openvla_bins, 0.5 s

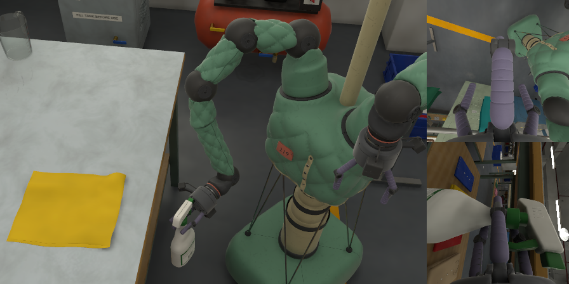R -115 267 1550, -68 63 -38, 29 -24 -93, 44. L 318 93 1045, -4 68 73, -64 -58 50, 102. Camera 2027, 4 -68 -73

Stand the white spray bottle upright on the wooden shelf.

127 155 157 128 128 128 87 126 155 157 128 128 128 255
